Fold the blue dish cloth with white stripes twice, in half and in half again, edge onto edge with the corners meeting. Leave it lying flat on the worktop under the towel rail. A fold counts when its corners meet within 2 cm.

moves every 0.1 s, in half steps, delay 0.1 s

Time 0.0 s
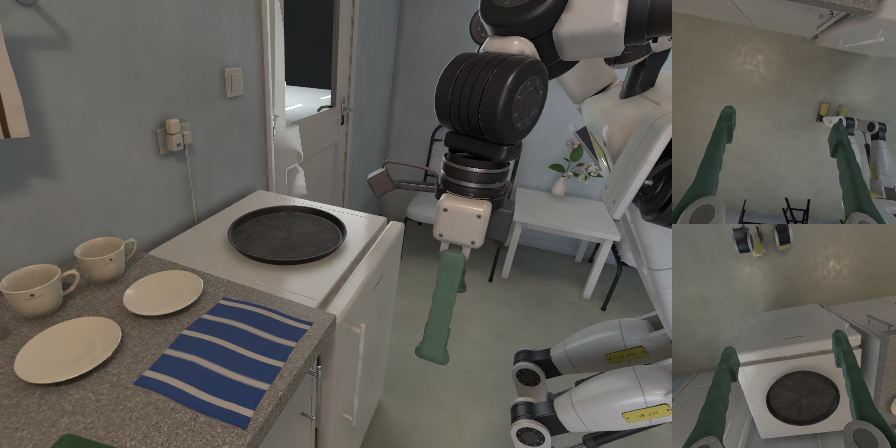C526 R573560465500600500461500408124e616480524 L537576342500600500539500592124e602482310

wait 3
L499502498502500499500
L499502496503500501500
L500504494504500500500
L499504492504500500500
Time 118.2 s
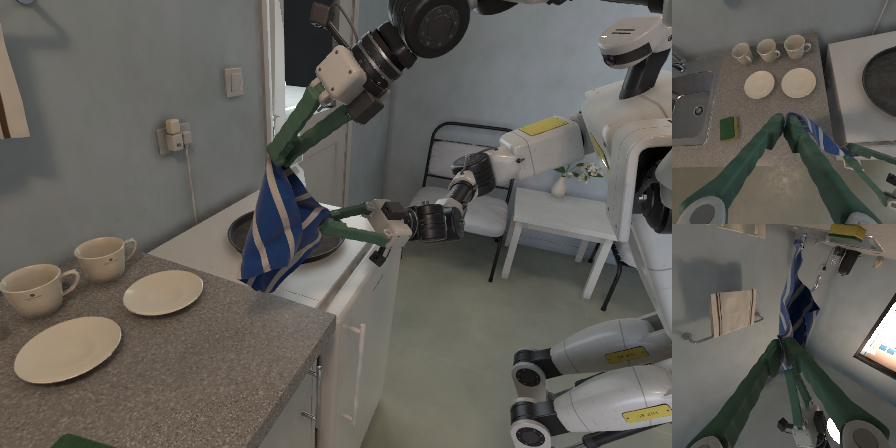C526 R497575402415482450540540418002e597585509 L480542379431569519558537573001e584492311

R501494504534508504500 L492530462487564520500e549566427
R500494504534506504500e489476515 L492532464487562522500e537574436
R499496503534504504500e494486513 L493534466487558522500e519590445
R499496503532504505500 L495538470490558523500e506598455
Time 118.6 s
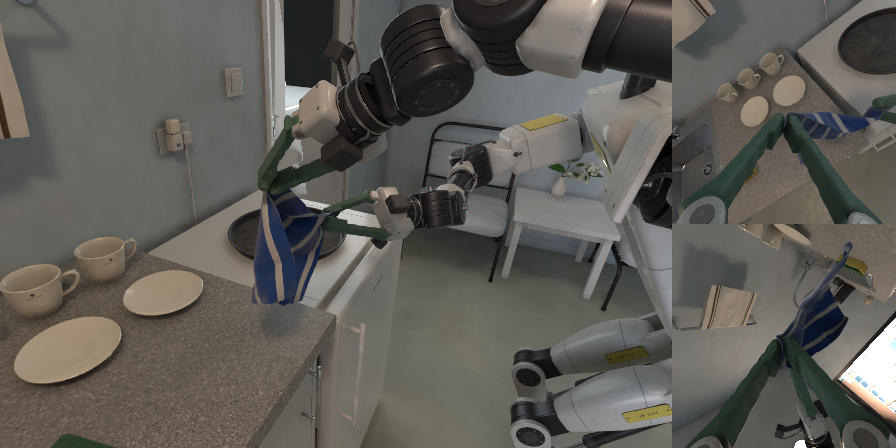C526 R497574403413492451534562429002e595581513 L479549371436562545576554536001e592509296

R501494504532504505500e496488506 L496542474492558524500
R501494504536504503500e496490506 L498544473493560526500
R501494504533504502500 L499544475493556526500
R500494504531502503500 L500542478495552526500
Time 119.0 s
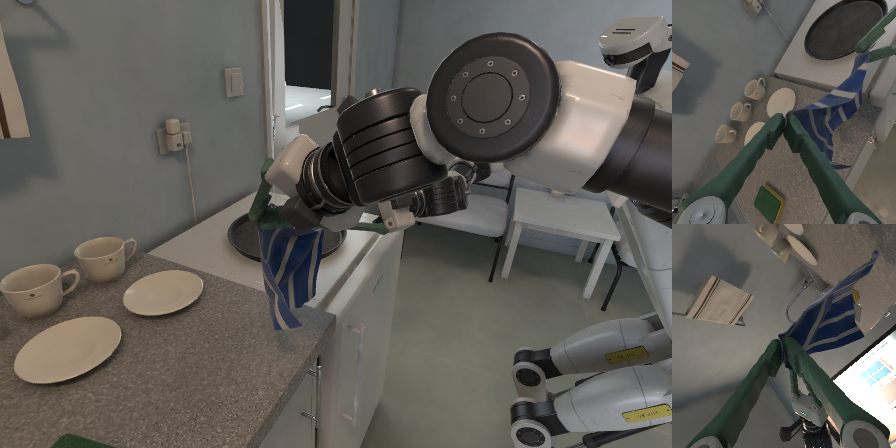C526 R498573404412502453530579446002e594577514 L478558366450553568572569499001e591526291

R500494504529500502500 L502540482498546522500
R500496504527500502500 L503540486501538519500
R501496502524500501500 L502538488500530515500e481488512
R501496502520500501500 L503532490498516507500e490484508
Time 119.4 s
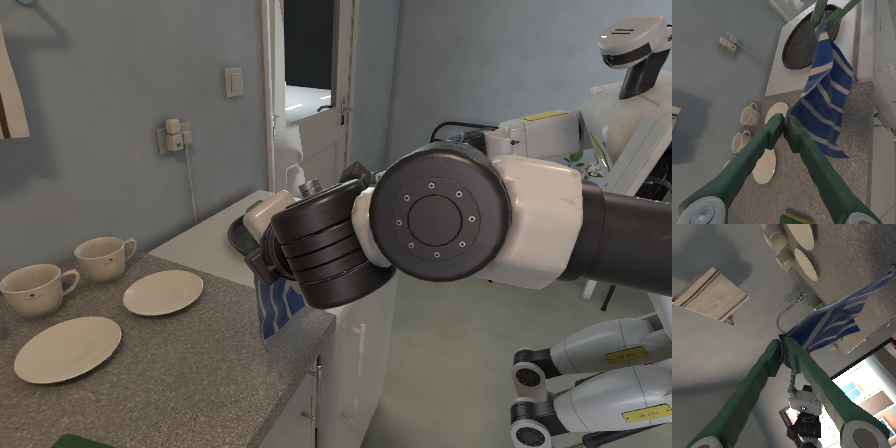C526 R498571405412510454528589465002e592571516 L479568362466547581557579477001e586527293

R501496502518498502500 L504526494e498500501
R503498501513498501500 L503518497e501508497
R502498499506500500500 L501510497
R500500500
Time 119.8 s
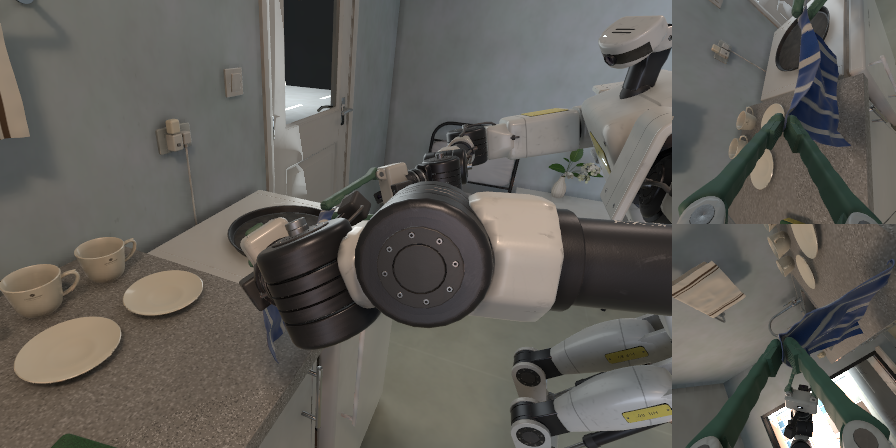C526 R498571405412513455528592472002e592568516 L479571361467547582557579477001e586527293

hold
hold
hold
hold
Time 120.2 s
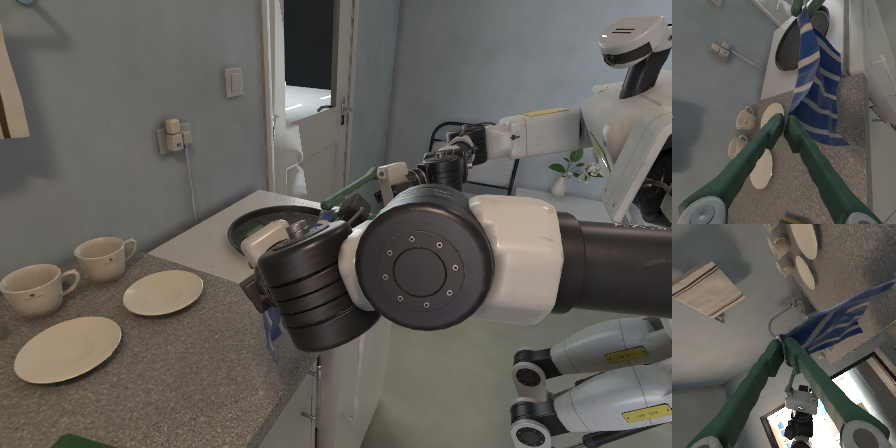C526 R498571405412514455528592472002e592568516 L479571361467547581557579477001e586527293

hold
hold
hold
hold
